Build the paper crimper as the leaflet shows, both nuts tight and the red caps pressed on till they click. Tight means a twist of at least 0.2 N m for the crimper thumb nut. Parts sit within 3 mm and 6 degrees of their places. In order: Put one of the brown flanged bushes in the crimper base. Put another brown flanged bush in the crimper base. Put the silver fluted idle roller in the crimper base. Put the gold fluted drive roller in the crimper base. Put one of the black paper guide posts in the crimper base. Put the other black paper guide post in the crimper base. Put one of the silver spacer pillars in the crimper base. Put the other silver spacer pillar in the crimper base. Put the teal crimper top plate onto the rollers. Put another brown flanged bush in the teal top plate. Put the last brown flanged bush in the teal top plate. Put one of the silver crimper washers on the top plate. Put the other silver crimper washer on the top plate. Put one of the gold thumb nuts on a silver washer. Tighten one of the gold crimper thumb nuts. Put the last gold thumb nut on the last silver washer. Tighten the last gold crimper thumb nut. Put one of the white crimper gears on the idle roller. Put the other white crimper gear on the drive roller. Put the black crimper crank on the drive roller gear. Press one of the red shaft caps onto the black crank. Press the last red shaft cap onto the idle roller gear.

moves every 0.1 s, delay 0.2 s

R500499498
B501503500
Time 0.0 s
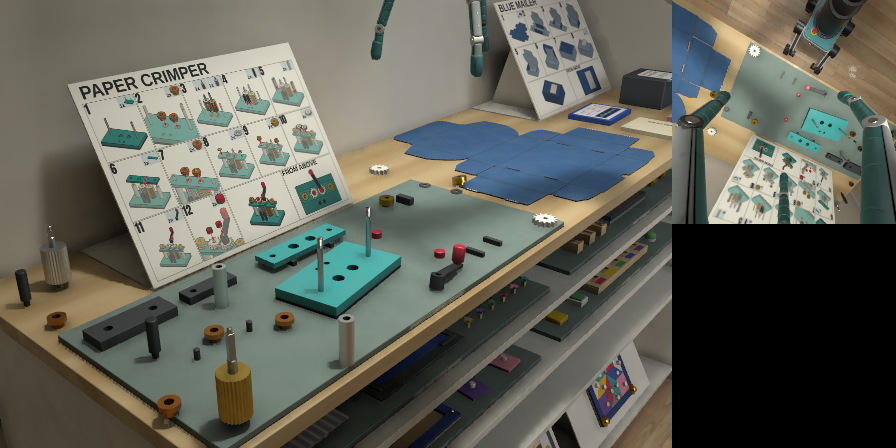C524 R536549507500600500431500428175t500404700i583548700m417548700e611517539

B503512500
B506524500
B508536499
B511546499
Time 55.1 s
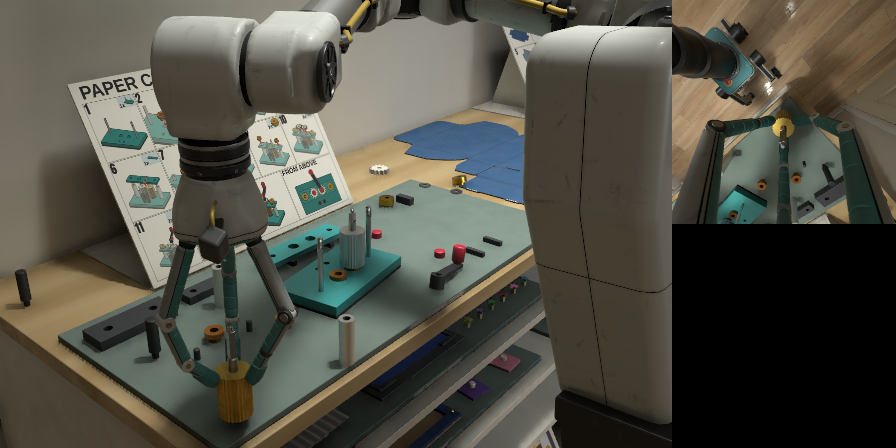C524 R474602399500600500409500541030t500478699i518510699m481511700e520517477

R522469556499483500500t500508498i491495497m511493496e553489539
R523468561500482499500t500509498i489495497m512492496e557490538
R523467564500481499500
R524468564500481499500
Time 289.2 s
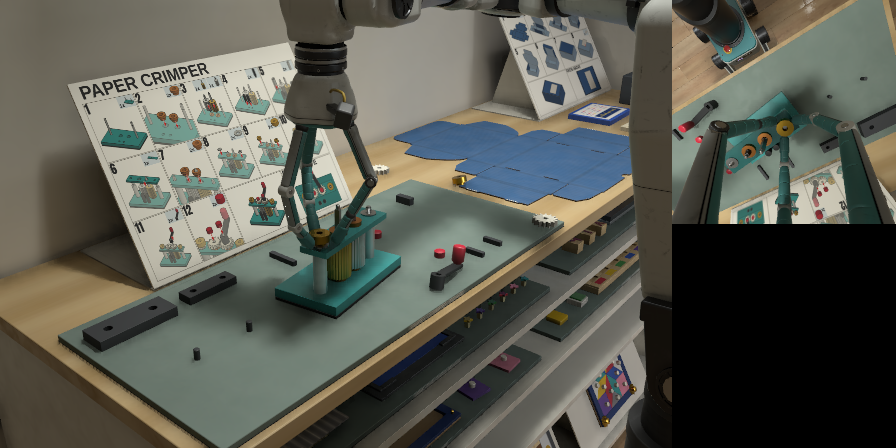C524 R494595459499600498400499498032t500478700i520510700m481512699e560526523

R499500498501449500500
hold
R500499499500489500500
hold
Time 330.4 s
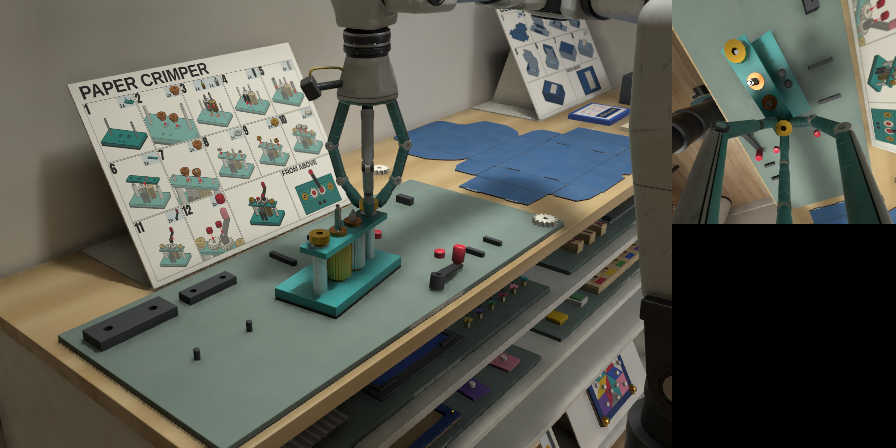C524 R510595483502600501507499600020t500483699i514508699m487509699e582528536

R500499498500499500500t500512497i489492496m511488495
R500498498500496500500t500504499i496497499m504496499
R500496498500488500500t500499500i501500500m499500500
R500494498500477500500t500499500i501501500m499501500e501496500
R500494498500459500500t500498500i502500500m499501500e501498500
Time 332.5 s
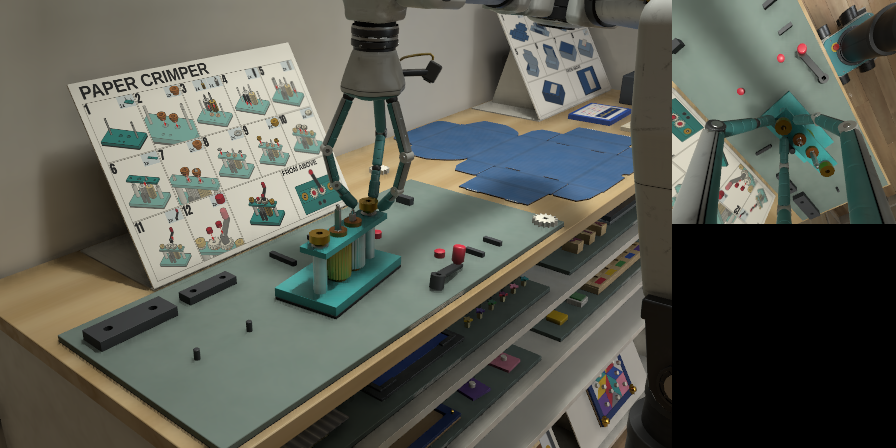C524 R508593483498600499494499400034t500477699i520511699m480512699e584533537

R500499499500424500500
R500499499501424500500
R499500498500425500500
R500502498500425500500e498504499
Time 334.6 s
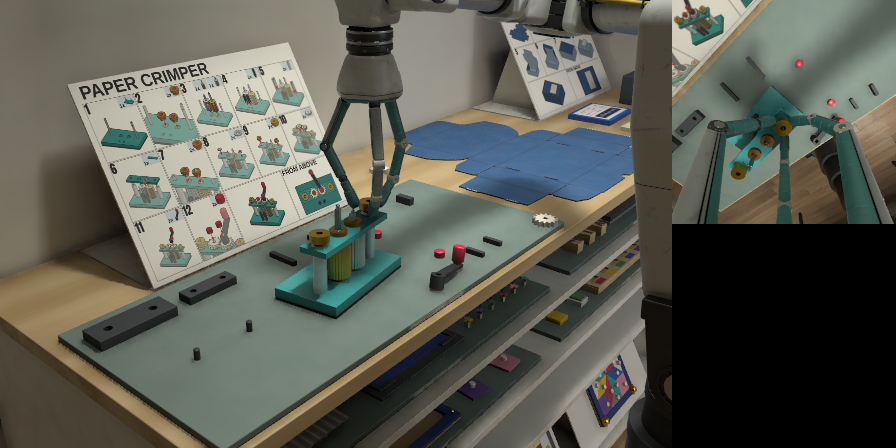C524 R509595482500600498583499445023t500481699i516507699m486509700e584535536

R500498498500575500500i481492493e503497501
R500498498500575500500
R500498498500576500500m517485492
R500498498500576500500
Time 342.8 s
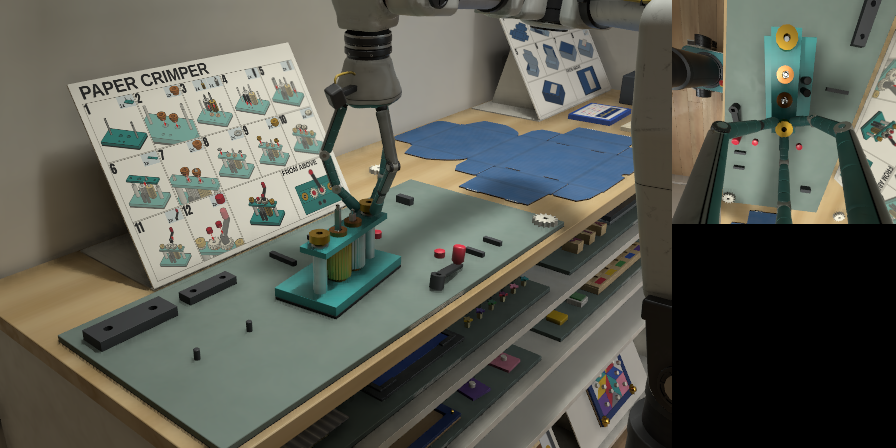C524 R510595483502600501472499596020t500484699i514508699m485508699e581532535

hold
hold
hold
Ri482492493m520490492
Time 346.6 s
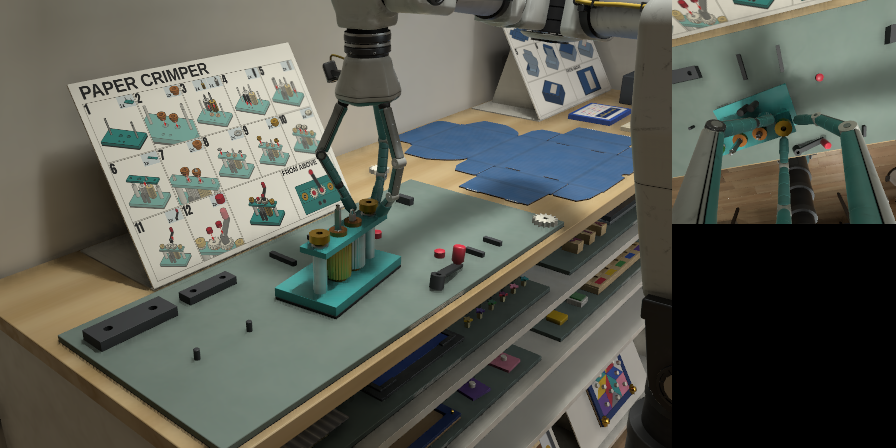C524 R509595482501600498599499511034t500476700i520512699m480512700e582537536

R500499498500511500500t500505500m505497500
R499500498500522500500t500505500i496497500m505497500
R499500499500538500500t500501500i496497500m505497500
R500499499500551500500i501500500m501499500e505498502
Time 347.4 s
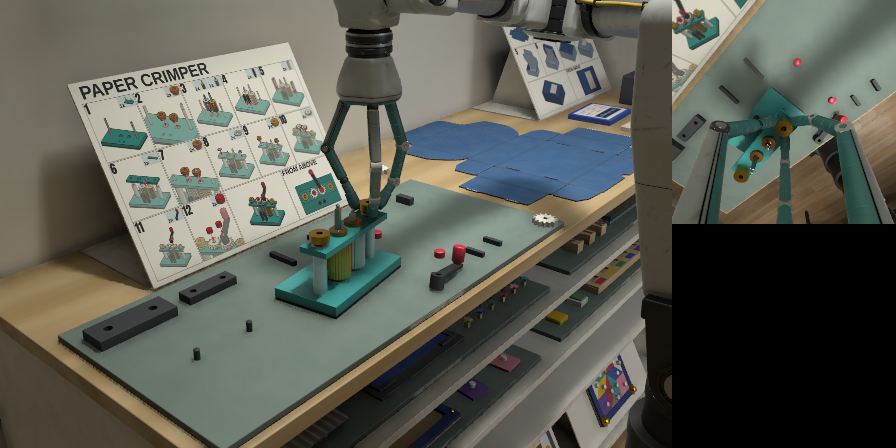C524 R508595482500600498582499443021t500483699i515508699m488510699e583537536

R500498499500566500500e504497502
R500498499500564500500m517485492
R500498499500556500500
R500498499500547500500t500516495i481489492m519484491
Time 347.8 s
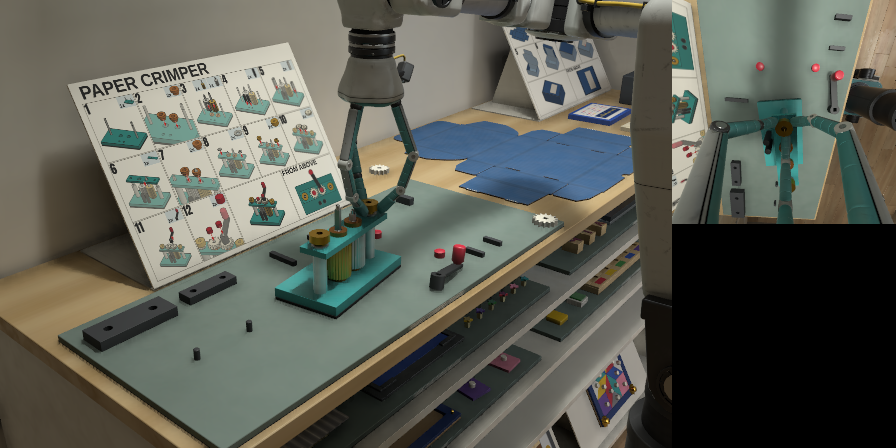C524 R508595483498600498521499402020t500484699i515508699m488510699e584537537

R501498499500540500500t500514495i482489493m517485492
R501498499500537500500
R501498499500535500500
R501498498500535500500
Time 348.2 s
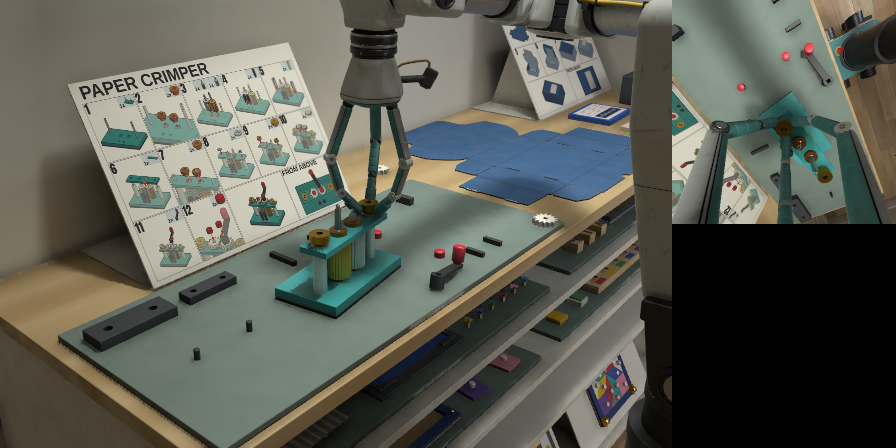C524 R508595483497600499471498404020t500483699i515508699m488510699e584536537

R500498498500535500500t500517494i480488491m520483490
R500498498500535499500t500519494i477486490m522481489
R500498498500535499500t500517494i480488491m519482490
R501497498500535500500t500514495i483490493m516484492e499495499
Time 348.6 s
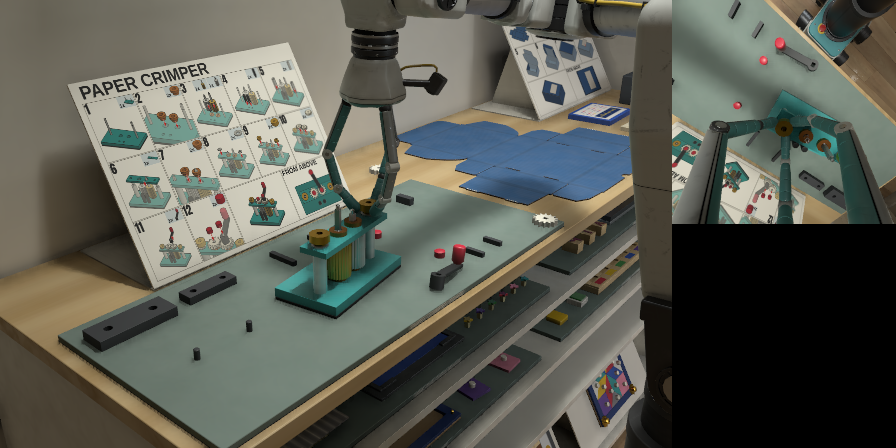C524 R509596484497600500436498423020t500484699i514508699m488510699e584537537

R501497498501535500500
R501497498501535500500
R500498498500535500500t500517495i480487492m520483491
R500498499500535500500t500519493i478486490m523481488
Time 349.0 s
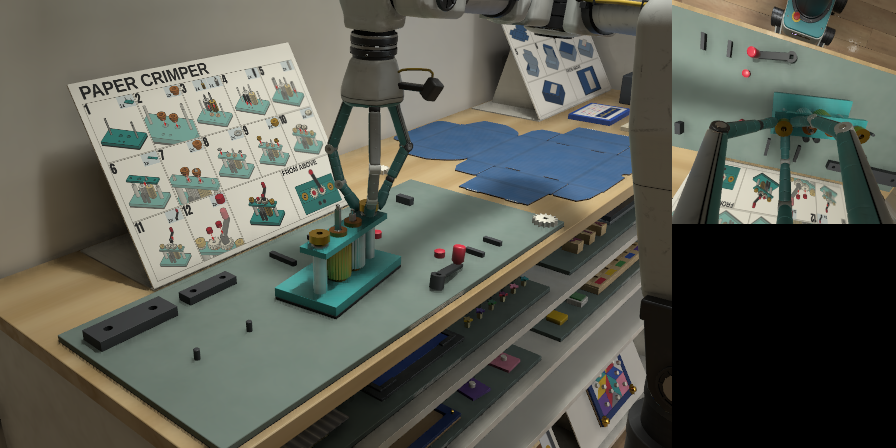C524 R509595484498600501411499454020t500483699i514508699m487510699e583535536

R500497499500535500500t500521492i475484489m525480487
R500497499500535500500t500515495i483489493m517484492
R500497498500535500500m516484492
R500497498500535500500
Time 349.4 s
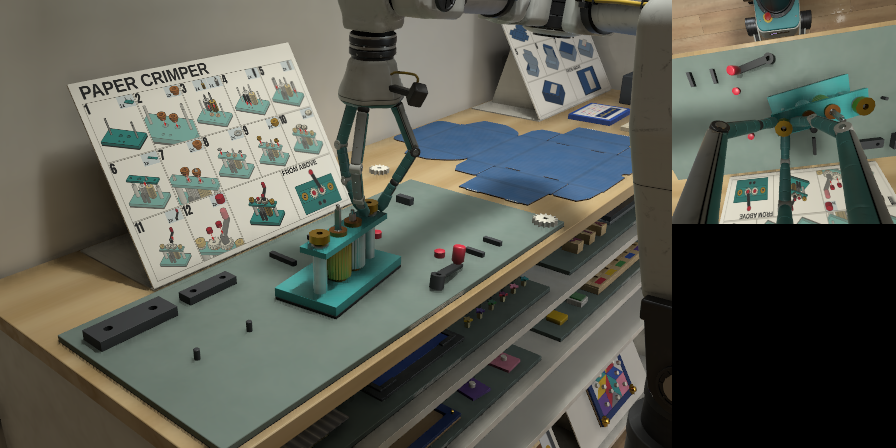C524 R509596484499600502400499492020t500483699i514508699m488509699e583535536

R500497498500535500500
R500497498500535500500
R500497498500535500500e500496500
R500497498501535500500t500517494i481488492m519482490
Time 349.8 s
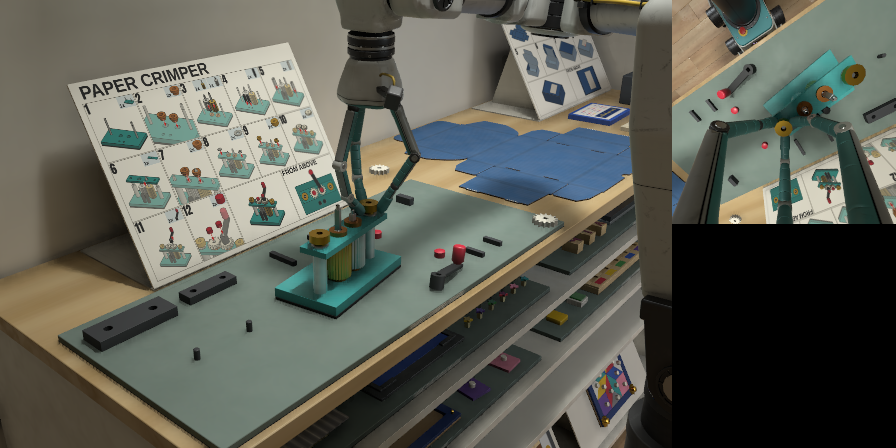C524 R510595484500600502405499532020t500483699i514508699m488509699e582535536

R500497498501535500500t500520493i478486490m522481488
R501498498500535500500t500522492i475485489m524479487
R501497498500535500500t500515495i484490493m516484492
R501497498500536500500
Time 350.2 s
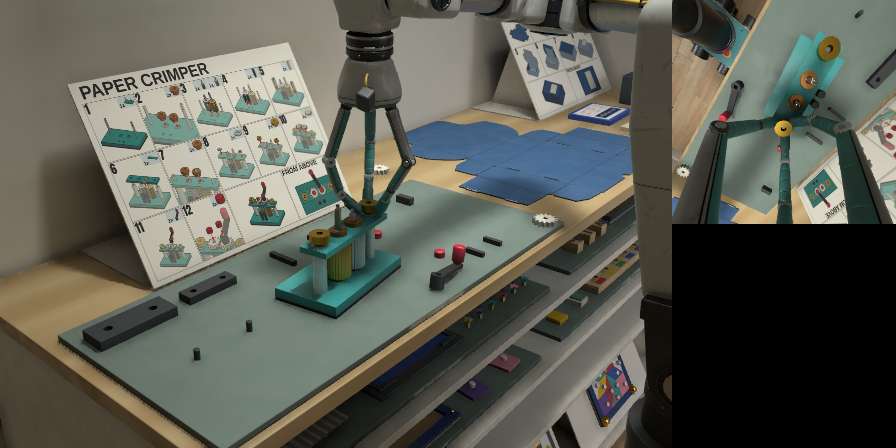C524 R510596484501600502425499566019t500483699i514507699m488509699e581534536

R501497498500536500500m516483492
R500497498500535500500t500517495i480488492m518481491
R500497498500535500500t500520493i477487490m520479489
R500497498500534500500t500522492i474486488m523478487
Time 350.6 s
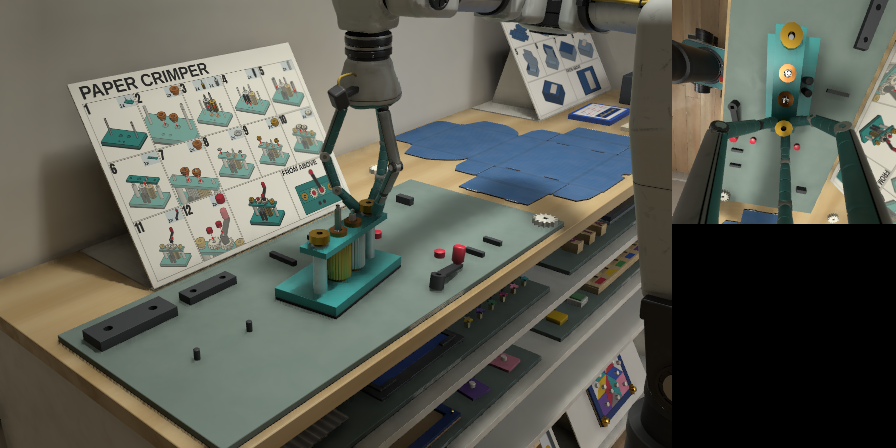C524 R510595483501600502457499590020t500483699i515507699m488510699e581534536

R500497498500528500500
R499497498500521501500i474487489m521477488
R499497498501515501500
R499497498501513500500
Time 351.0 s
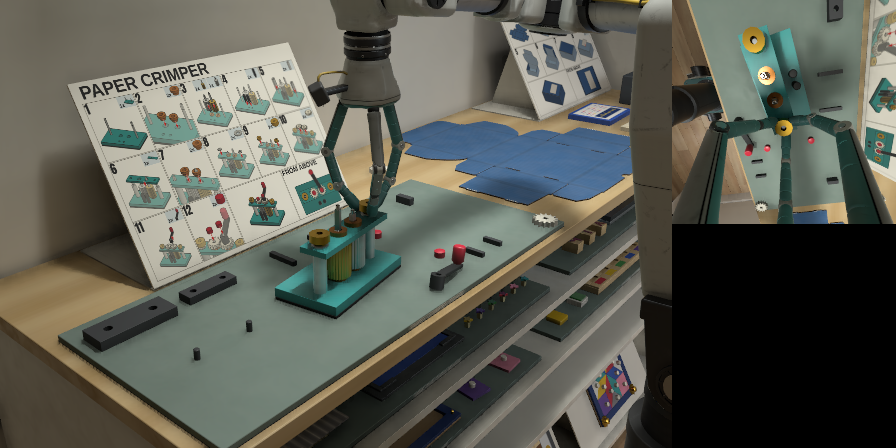C524 R511596483502600501489499599020t500483699i515506699m490510699e581534536

R500499498500497500500i473488489m520475488
hold
hold
R500499498500498500500
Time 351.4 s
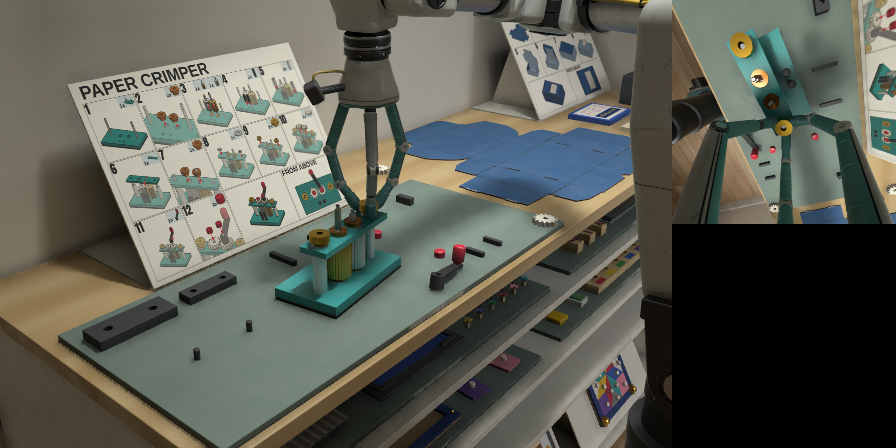C524 R511596483502600501492499600019t500483699i515507699m489510699e581534536

hold
Rt500514495i482492493m515486493
R500499498500499500500t500503499i496498499m503496499
R500498498500495500500t500499500i501500500m499500500
R500496499500487500500t500498500i501501500m499500500
R500494499500476500500t500498500i501501500m498500500
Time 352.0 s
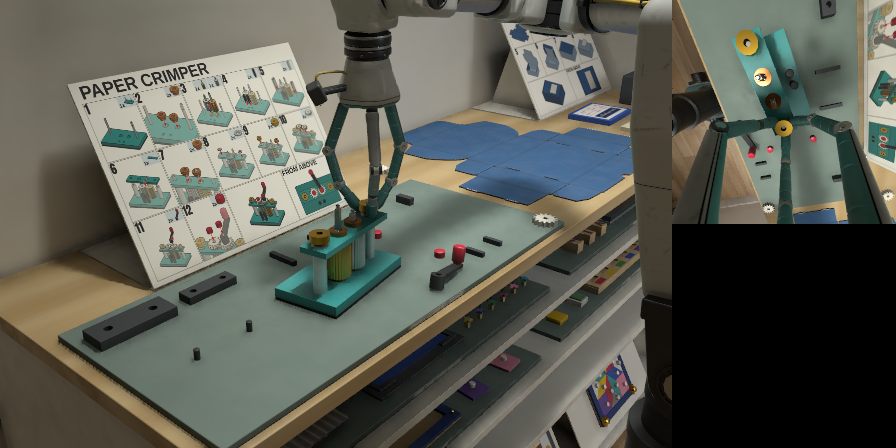C524 R511596483502600501490499599021t500482699i516507699m488510700e581535536

R501494499500462500500t500498500i502501500m498500500
R501495498500450500500t500497500i503501500m497501500
R501497498500443500500t500498500
R500498498500440500500
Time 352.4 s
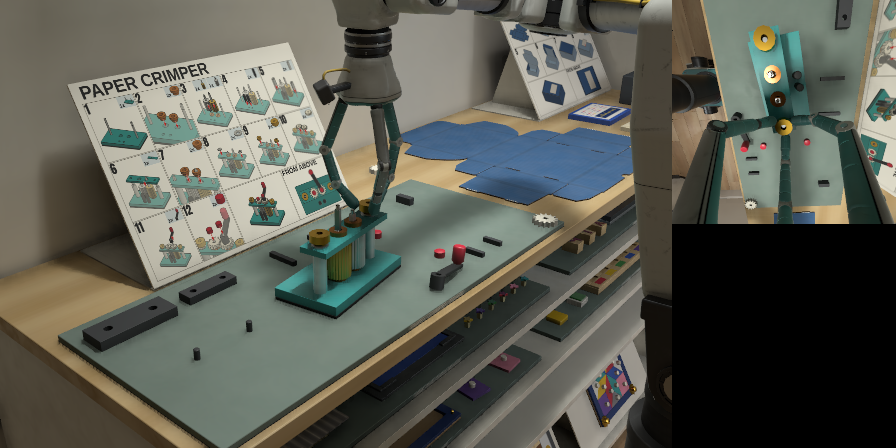C524 R511594483501600501461499592027t500480699i518509699m486511700e581535536

R500498498501440500500i500501500m496501499e503500501
R500499498501439500500t500499500
R500502498501439500500i500502501m497500500
R500504498500445500500i501501500
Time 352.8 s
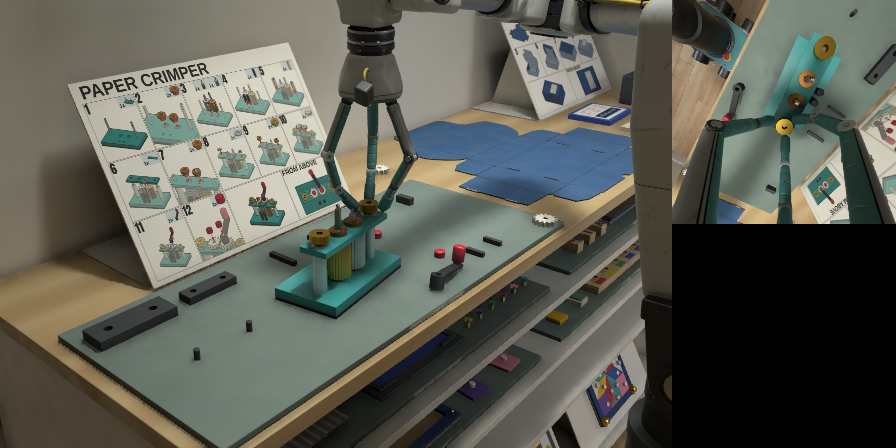C524 R510594484500600502412499547031t500478699i520510699m482512699e582535536

R500503498500462499500i501501500
Rt500500501
hold
hold
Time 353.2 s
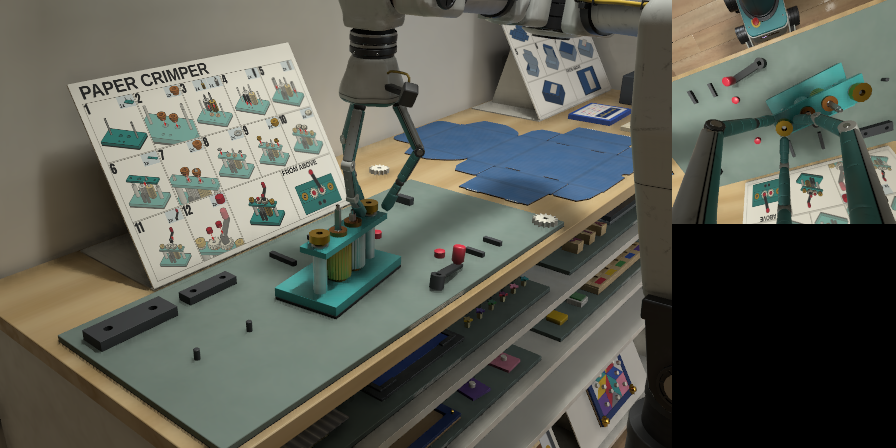C524 R510595484499600502400499493034t500477699i520511699m480512700e582536536

Rm499500500
Rt500502500i499500500m501499500
R500499499500501500500t500506500i496498500m504497500
R500499499500502501500
R500499499500504501500t500506500i496498500m504497500
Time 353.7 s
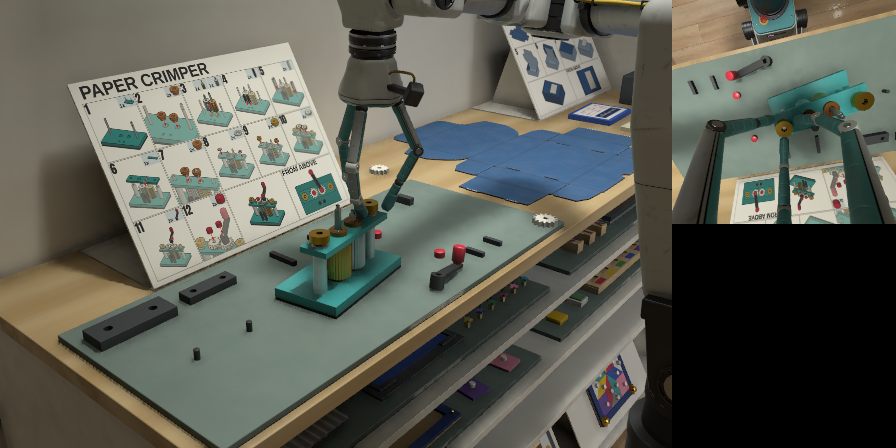C524 R510595484500600502401500490033t500478700i520511699m480512700e582536536

R500499498500506500500t500506500i496498500m505497500
R500499498500511500500t500501499i496498500m501499499
R499499498500515500500t500503499i498499500m503498499
R499499499500519500500t500512495i488493495m514491494
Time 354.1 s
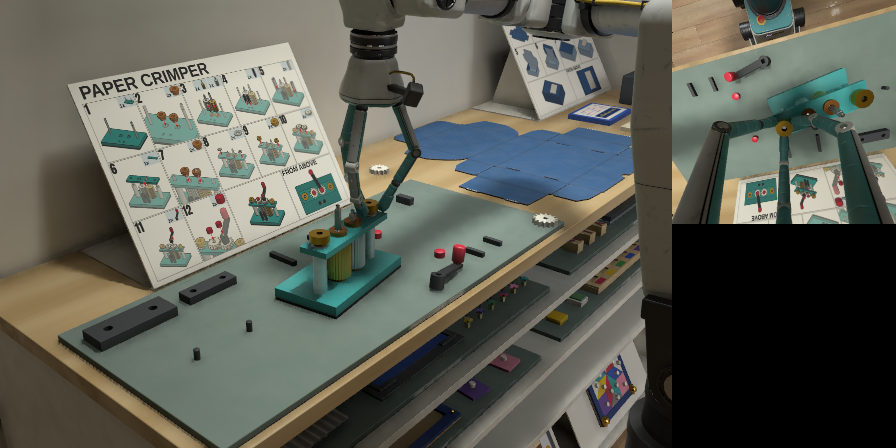C524 R510595484499600502400499495023t500483701i516509700m484510700e582536536

R500499499500521500500t500520493i479489491m522487491
R499499498500521500500t500521492i477488490m523486490
R499498498500521500500t500523492i473488489m523484490
R499498498500521500500t500525491i470487487m525481488
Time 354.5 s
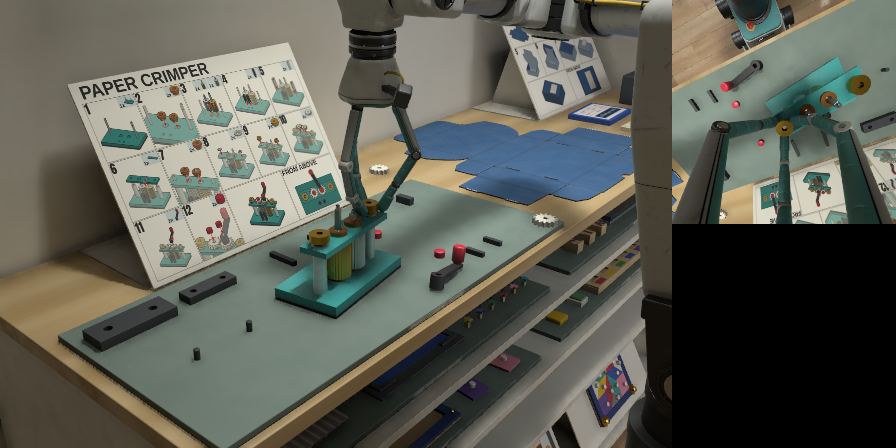C524 R510595484500600502401499516020t500484699i516507699m487510699e582536536

R499499498500522500500i469488487m525479487
R499499498500522500500i469490487m525478487e500497500
R499498498501522500500i468491487m524476487
R499498498501522500500i468493487m523475487
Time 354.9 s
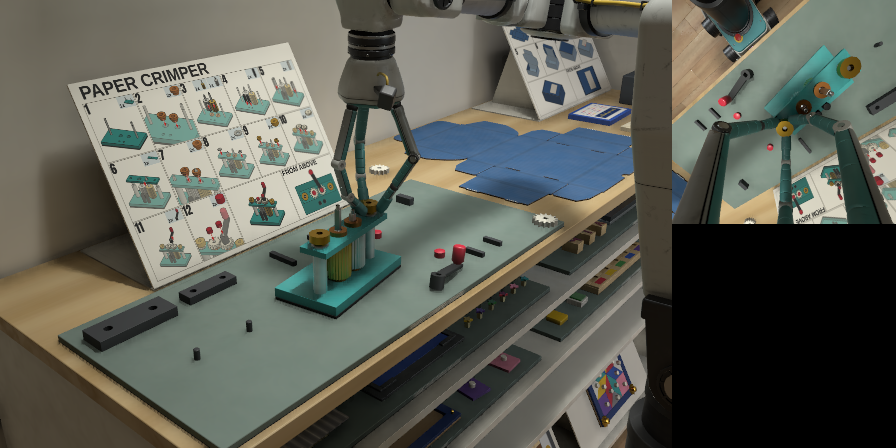C524 R510595483500600502408500539019t500485699i516504699m488512699e582536536

R499498499500522501500i467495487m522473487
R499498499500522501500
R499498499500521501500i467498487m521471486
R499498499500518500500i466499487m520470486
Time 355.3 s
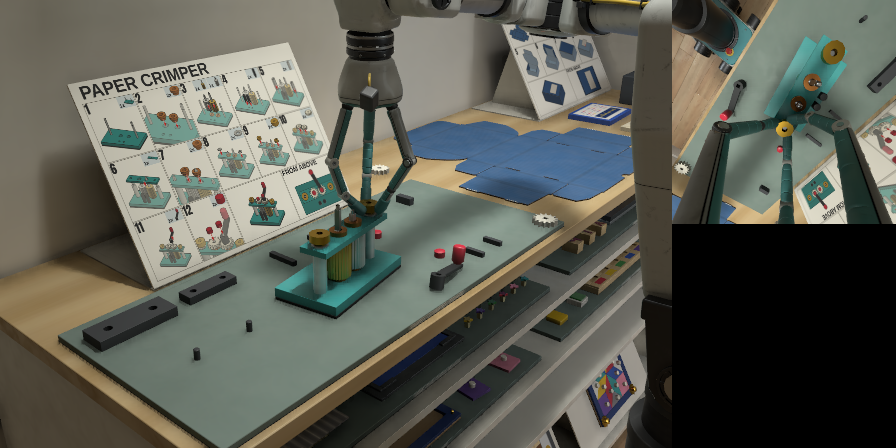C524 R510595483501600502420499560019t500486699i516503698m489513699e581535536

R499498499500514500500m520469486
R499498500500511500500i466500487m519468486
R499498500500509500500i465501487m519467486
R499498500500508500500
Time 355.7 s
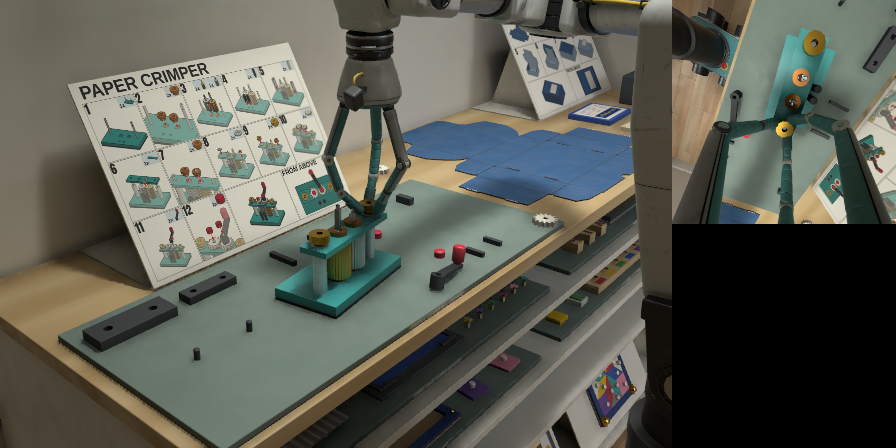C524 R510595483501600502433500574019t500486699i515503698m488513699e581535535

R499498500500508500500t501523491i465502487m519467486
R500498500501508500500t501523491i465503487m518466486
R500498500501508500500
R500499499500500500500t501523491i465504488
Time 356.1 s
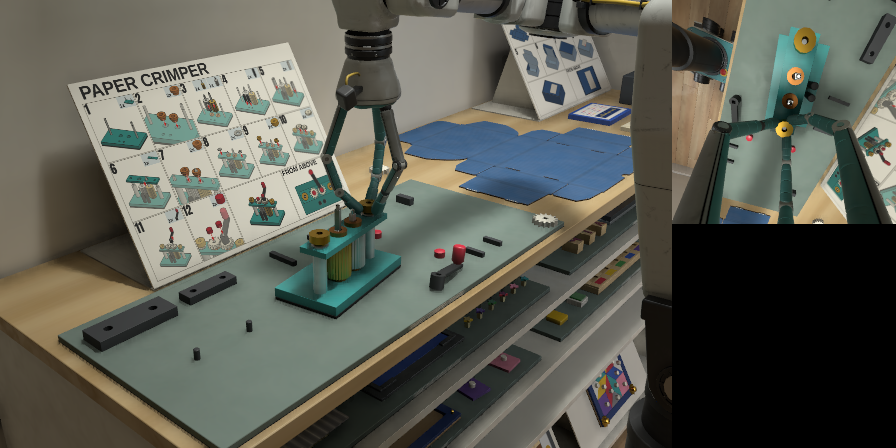C524 R510595483501600501439500580019t500485699i515503698m488512699e581536535

hold
hold
R500499499500499500500
hold
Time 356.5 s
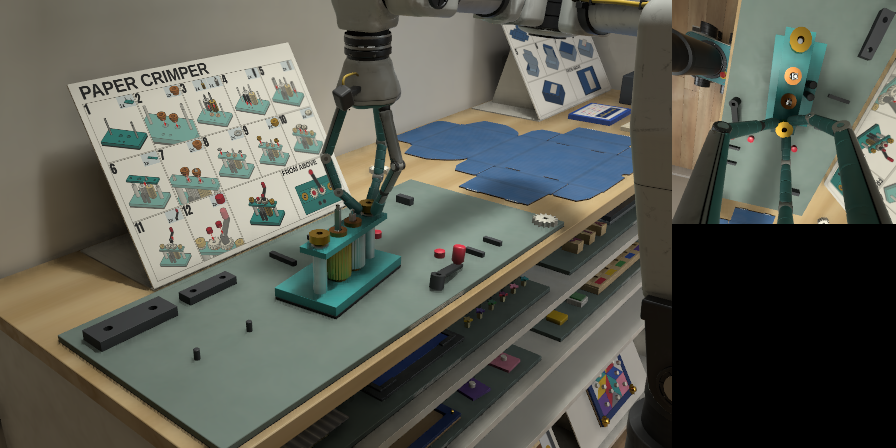C524 R510595483501600501440500580019t500486699i514504698m487512699e581536535

Rt501520493i470501490m518471488
Rt500508498i488499497m508489497
Rt500499500i501500500m500501500
R500498499t500499500i501501500m499500500
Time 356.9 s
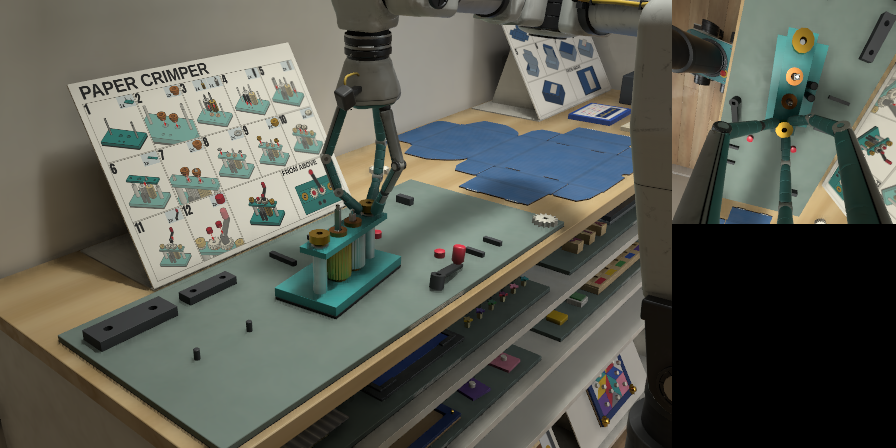C524 R510595483501600501439500579019t500485699i515504698m487512699e581536535

Rt500499500i501502500m498500500
Rt500498500i501503500m497500500
Rt500495500i503504500m496501500
Rt500488500i508508500m491503500
Rt500486500i511509500m488504500
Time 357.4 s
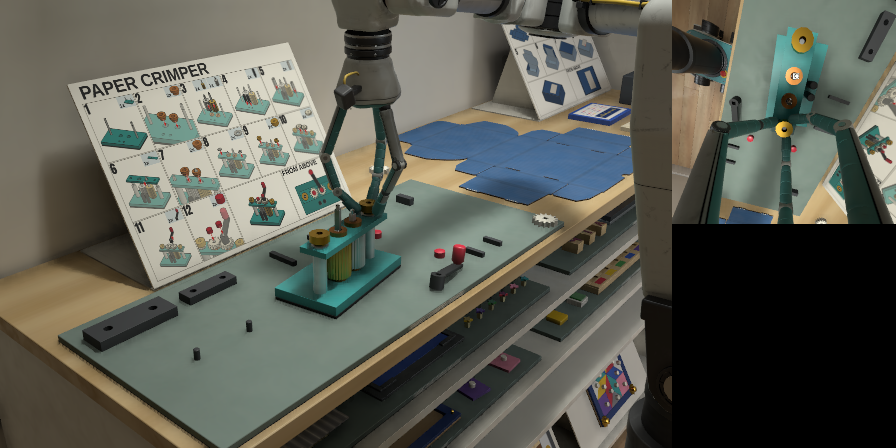C524 R510595483501600501440500580025t500482699i518506699m484513699e581536535

Ri509508500
Rt500495500
Rm498500500
hold
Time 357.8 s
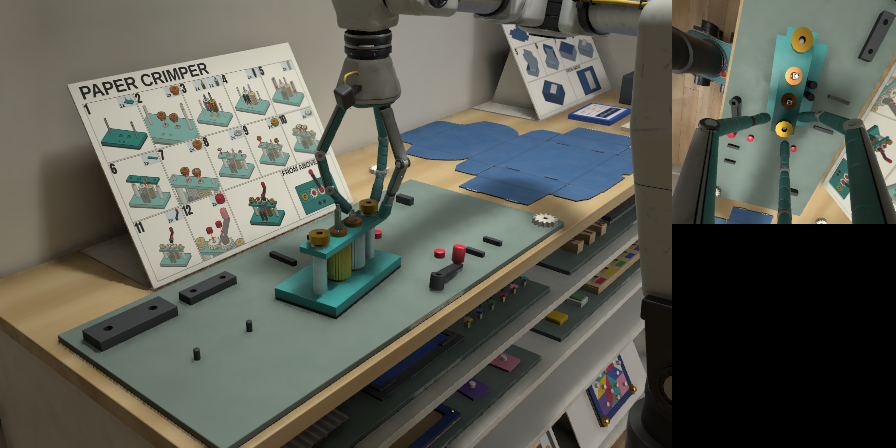C524 R510595483501600501440500580052t500468699i528516699m472517700e581536535

hold
R500499499
R499492499
R499483500
R500479514500497500500
R502483532500494500500
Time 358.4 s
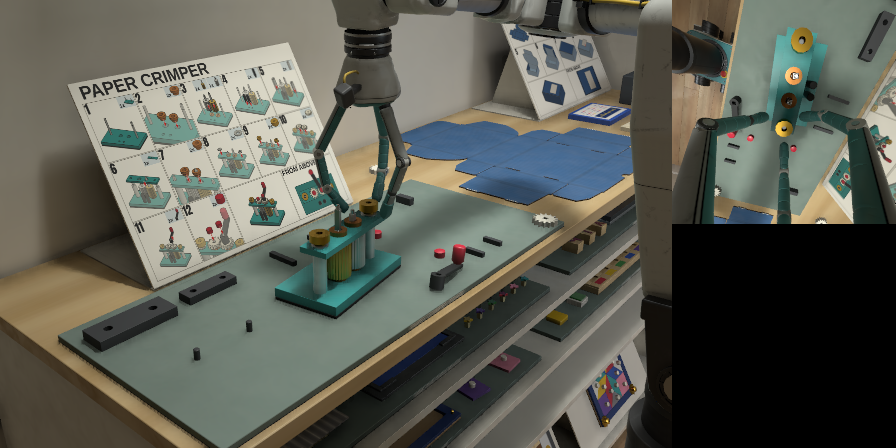C524 R510593483501600501440500580054t500467699i529517699m471517700e581535535

R506494552500490500500
R508503564500488500500
R510510570500487500500
R511512570500486500500
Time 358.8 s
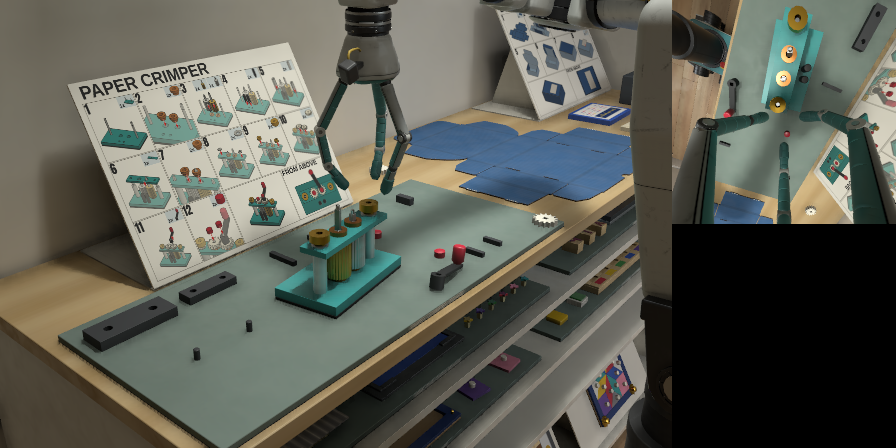C524 R511590497501600501433500574054t500467699i529517699m471517700e589534538

R510514570500486500500
R509514570501486500500e532505506
R507515572501486500500
R505513573501486500500
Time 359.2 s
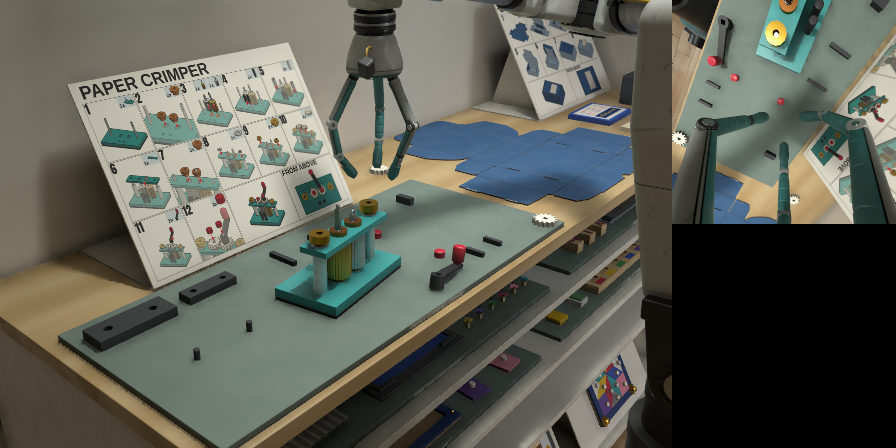C524 R514595521501600500422501562054t500467699i529517699m471517700e601537541

R505514573500486500500
R506515573501486501500
R507516573501486501500
R507516573501486501500
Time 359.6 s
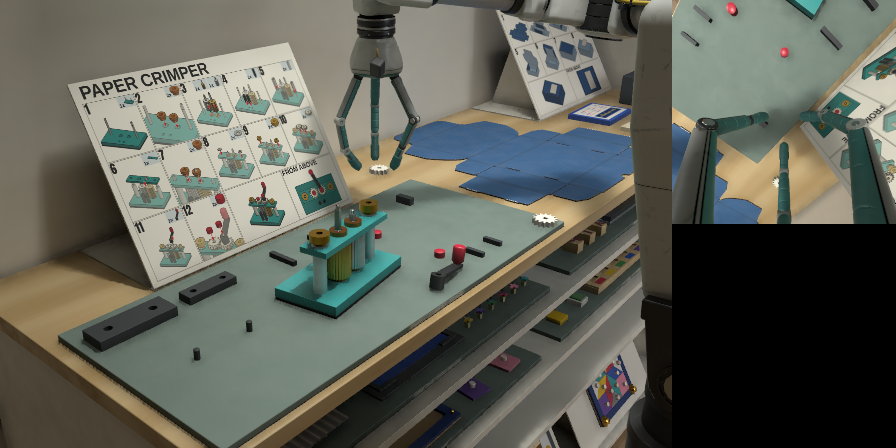C524 R516600545501600500413501549054t500467699i529517699m471517700e606538542

R506515572501486500500e493501499
R506513571501486500500
R507511568501486500500
R508510564501487501500
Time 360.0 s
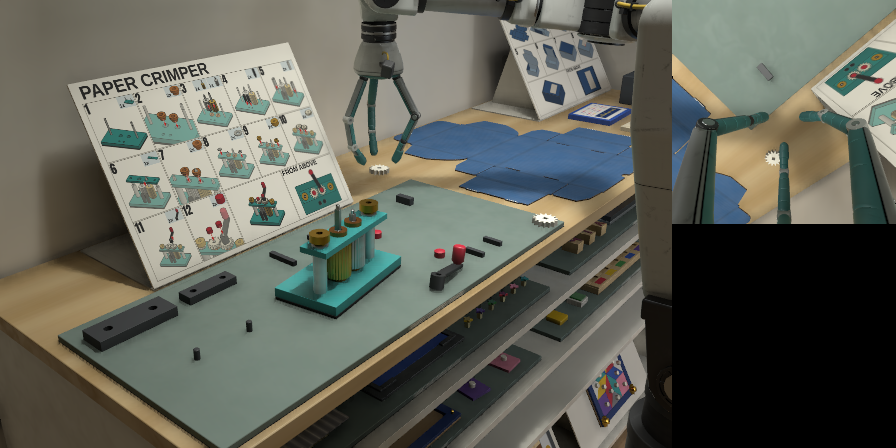C524 R517606570501600499406501535054t500467699i529517699m471517700e604539542

R507511551501489501500
R505512536501492500500
R503509520
hold
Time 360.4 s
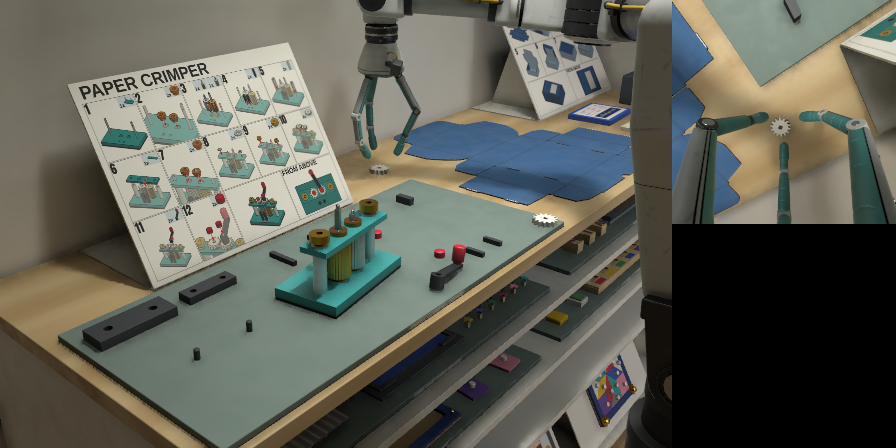C524 R520610589500600499403501522054t500467699i529517699m471517700e599540540

hold
hold
hold
R500503498501494501500
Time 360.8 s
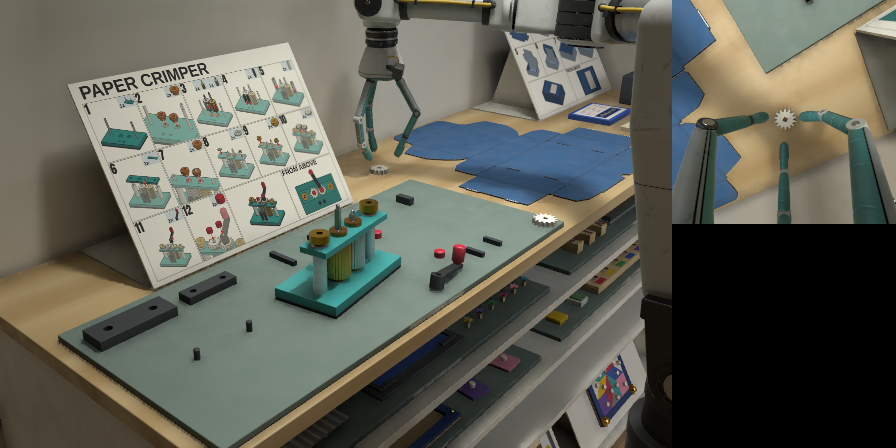C524 R520611592501600500402501521054t500467699i529517699m471517700e597540540

R500508498501488501500
R500513497500485500500
R500516496500487500500
R500517496500491500500
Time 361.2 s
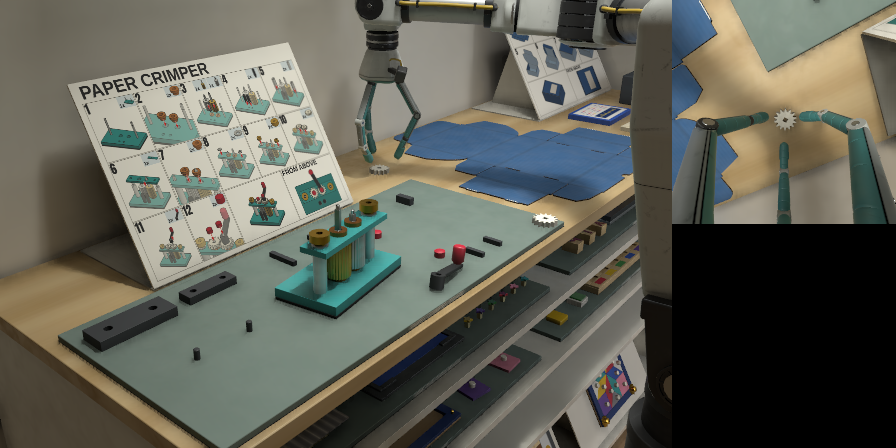C524 R520613592500600500401500511054t500467699i529517699m471517700e598541540

R501516497
R501510498
hold
hold
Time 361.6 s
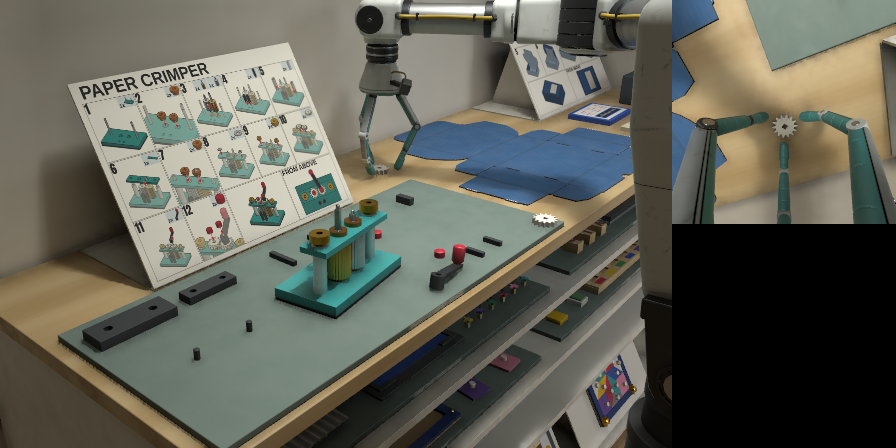C524 R520619591500600500400500503054t500467699i529517699m471517700e598544540

hold
Rt500504500i496498500m504498500
hold
Rt500505500
Rt500504500i497498500m504498500
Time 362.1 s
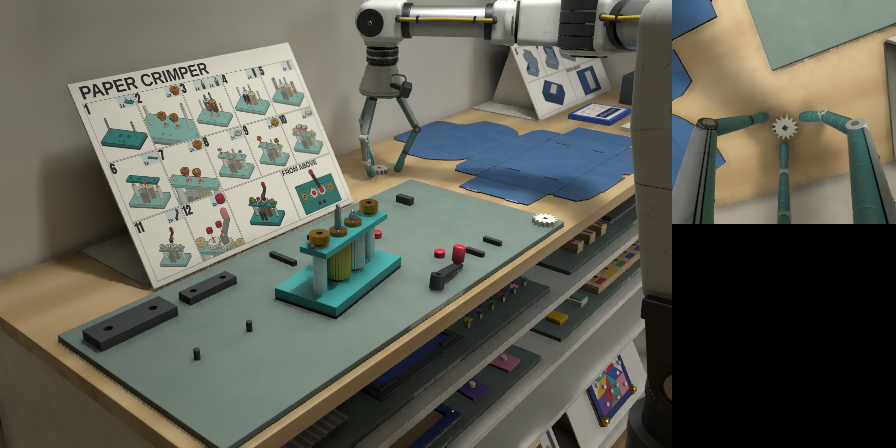C524 R520619591500600500400500503049t500469699i527515699m473516699e598544540

Rt500504500i497498500m504498500
Rt500504500i497498500m504498500
Rt500504500i497498500m504498500
Rt500504500i497498500m504498500
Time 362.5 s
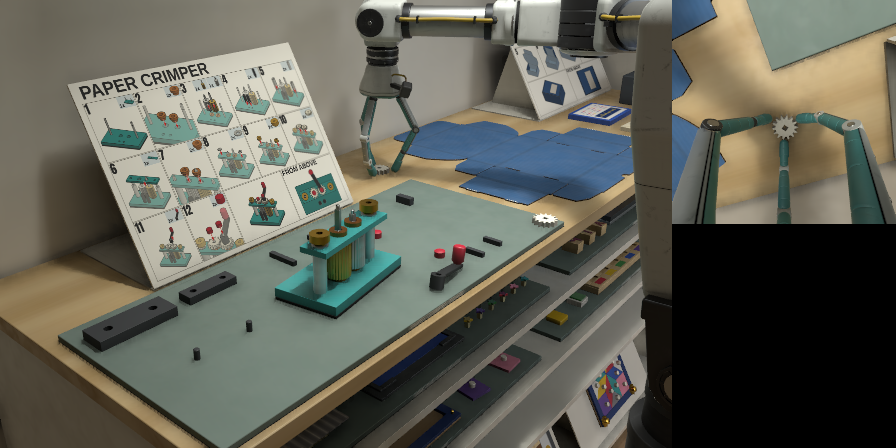C524 R520619591500600500400500503041t500474699i523513699m476514699e598544540

Rt500504500i497498500m504498500
Rt500505500i497498500m504497500
Rt500502499i498499499m503498499
Rt500506498i492496498m509495497
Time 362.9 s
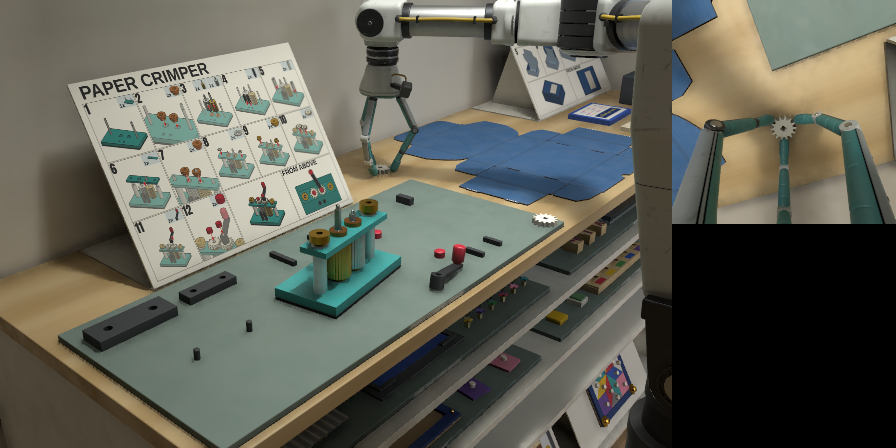C524 R520619591500600500400500503036t500477700i521512699m478513700e598544540

Rt500509497i487493496m514492495
Rt500510497i487493496m514492496
R501499498m514492496
R500493495i489496497e500495500
R499485489500501500500i492499498m513491496
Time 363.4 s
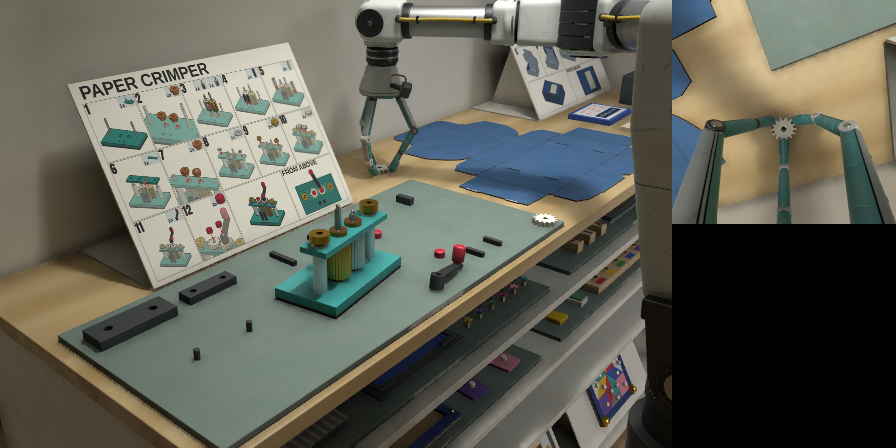C524 R520619591500600500400500503030t500479698i517508698m479513699e598544540

R495479473500503500500
R493478454500505500500
R490480440500506500500
R489481434500506500500
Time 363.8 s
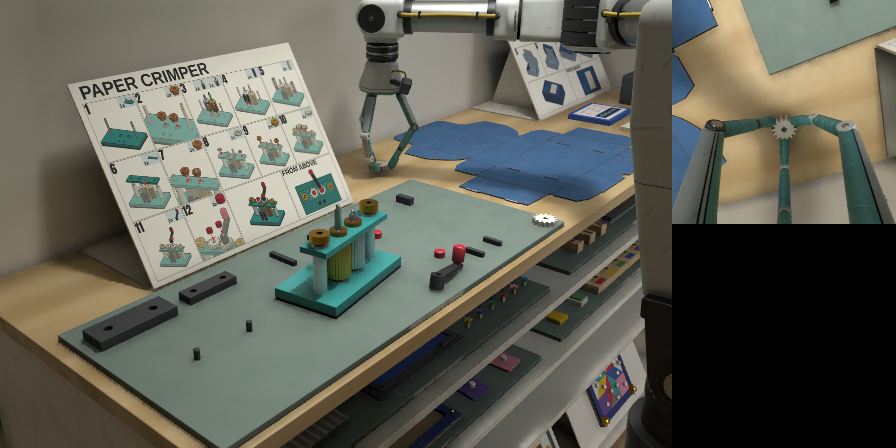C524 R519616586500600500400500505030t500479698i517508698m479513699e601542541

R489482431499507500500i490499498m513490496e508496502
R490482429499507500500
R490481427499507500500
R490481426499507500500
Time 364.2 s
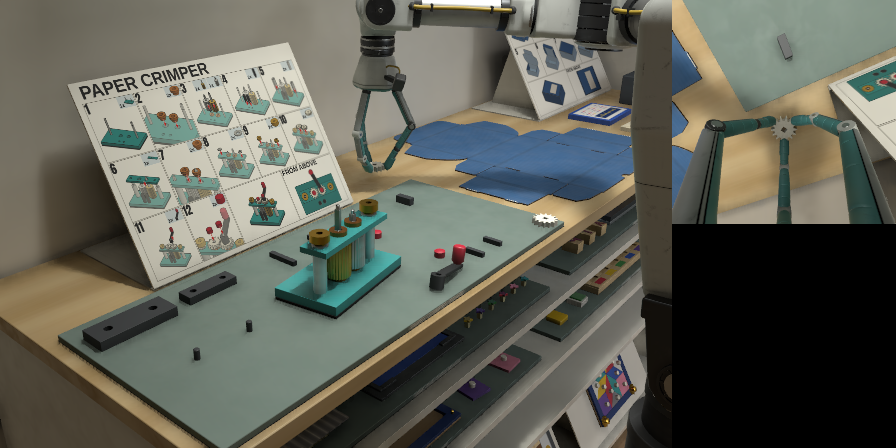C524 R515610565500600501401500512030t500480698i517509698m479512699e605541542

R489480427499507500500
R489481427499507499500
R489481430499507499500e482494497
R489483433499506500500e481493497
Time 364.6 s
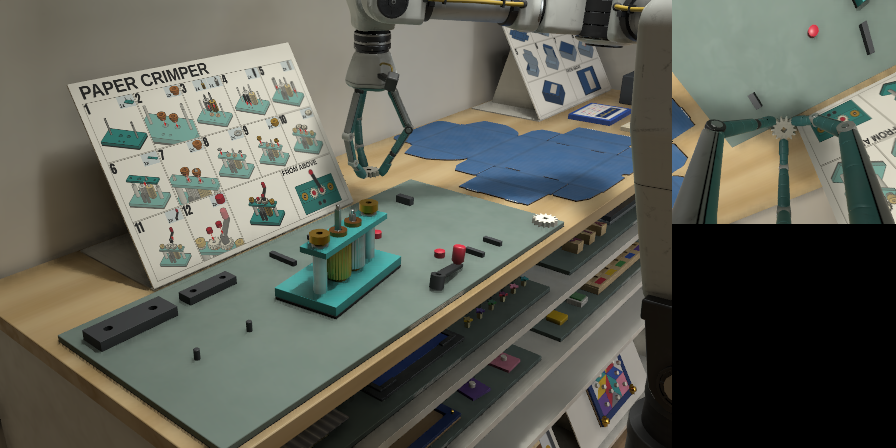C524 R512604542500600501402499520030t500480698i517510698m478512699e603540541

R491486444499505500500
R494490457499504500500t499506499i490499498
R496494474
R498496487
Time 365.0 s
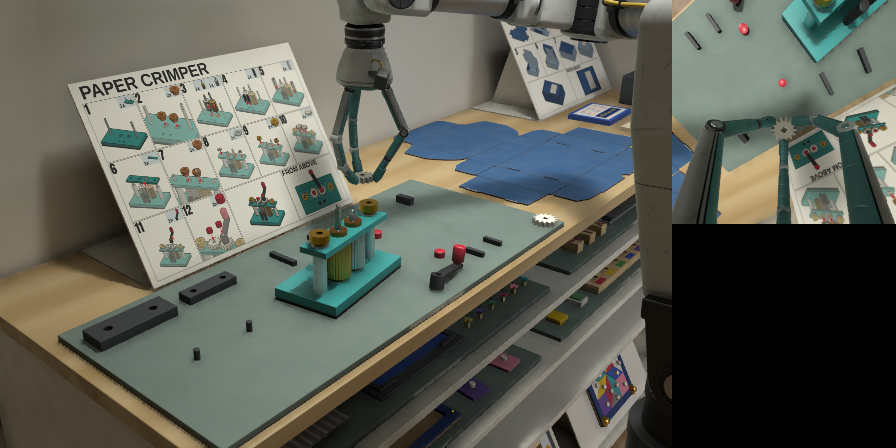C524 R509599521500600501404500527030t500480698i517510698m478512699e596538540

hold
hold
hold
Rt499506498i492499497m515492495
